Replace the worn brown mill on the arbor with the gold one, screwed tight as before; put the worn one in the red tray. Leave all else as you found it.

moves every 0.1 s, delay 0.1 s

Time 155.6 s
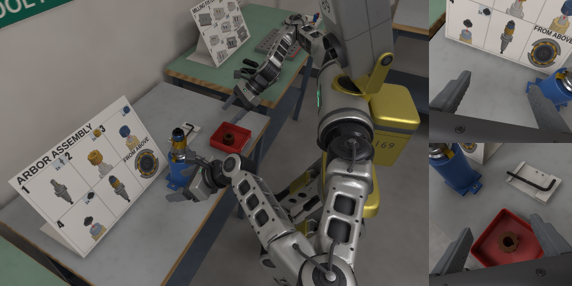C544 R514676465437574478467500594079e583622540 L475662372428564527535500594080e545623292

done
